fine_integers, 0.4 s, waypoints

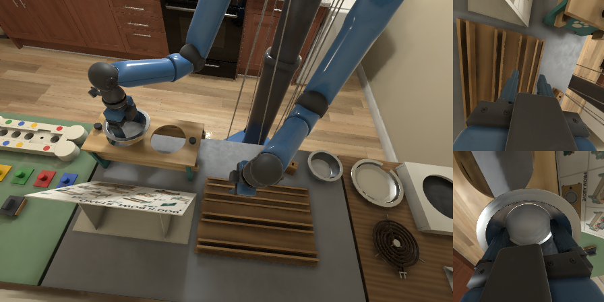R 562 -374 206, 4 1 -100, 98 20 4, 86. L 577 56 197, -10 -28 -95, -92 -33 19, 41. Base. Camera 843 95 833, -49 -16 -86, -43 90 8
56249,-37375,20636,19665,24169,505,8624,57745,5623,19661,23474,-16075,1176,4061,0,0,0

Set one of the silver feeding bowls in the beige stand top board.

56026,-42411,18962,19874,24298,-3,9388,57733,5632,19670,23473,-16077,1171,4061,12,-6,-2
